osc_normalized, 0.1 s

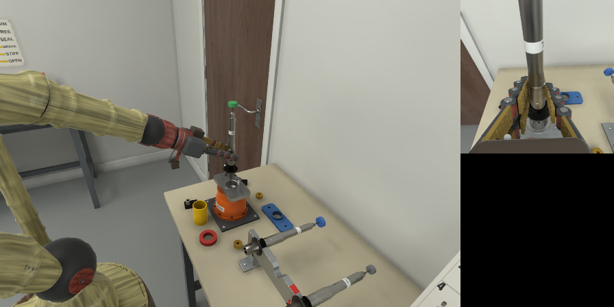R 535 112 1066, 87 -10 -49, -12 -99 0, 25. Camera 130 -501 1506, 47 72 -51, 84 -54 2

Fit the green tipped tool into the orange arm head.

[-0.001, 0.001, -0.026, 0.000, 0.000, 0.000, 0.85]
